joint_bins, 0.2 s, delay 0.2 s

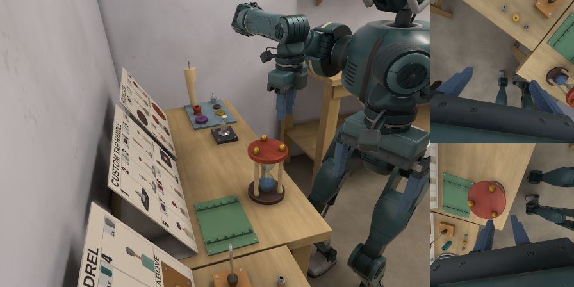R joints 116 24 -96 99 -67 92 -28, 419 -58 1086, 1 -1 -100, -98 -19 -1, 33. L joints 105 41 -89 82 -80 102 -138, 519 237 1080, 1 0 -100, 0 -100 0, 110. Torso joints 380. Base. Camera 946 418 1423, -46 -72 -52, -82 57 -7

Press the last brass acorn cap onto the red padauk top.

done
